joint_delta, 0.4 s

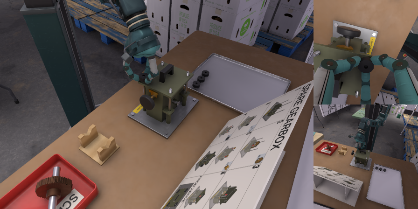R joints 76 1 105 9 -67 167, 188 -358 159, 0 0 -100, -45 89 0, 23, tips 0 -20 150, 17 10 150, -17 10 151. Torso joints 817. Base. Camera 120 -893 571, 14 69 -70, 98 -19 1

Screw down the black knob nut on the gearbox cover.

R502501501500499498487t500499500i500500501m500500501 B500500500
